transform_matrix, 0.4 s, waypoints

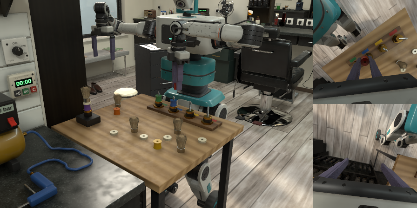R 256 -422 180, 0 0 -100, 0 100 0, 128. L 321 117 127, 0 0 -100, 51 86 0, 30. Base. Camera 1379 803 542, -74 -56 -37, -61 80 0
right matrix: -1.000 0.000 0.000 0.256 0.000 1.000 0.002 -0.422 0.000 0.002 -1.000 0.180; gripper: 0.128
left matrix: -0.862 0.507 -0.002 0.321 0.507 0.862 -0.004 0.117 0.000 -0.005 -1.000 0.127; gripper: 0.030
base: 0.000 0.000 0.000

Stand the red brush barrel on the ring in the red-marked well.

right matrix: -1.000 0.000 0.000 0.256 0.000 1.000 0.000 -0.422 0.000 0.000 -1.000 0.180
left matrix: -0.970 0.241 0.000 0.360 0.241 0.970 -0.003 0.267 -0.001 -0.003 -1.000 0.127; gripper: 0.000
